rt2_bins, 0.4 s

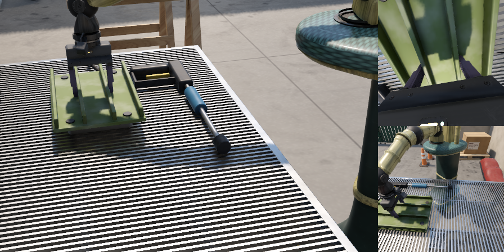R 634 374 63, -7 5 -100, 70 71 -1, 80. Camera -298 1403 656, 47 -75 -46, -85 -52 -2

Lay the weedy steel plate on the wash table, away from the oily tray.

0 128 128 151 129 128 128 93
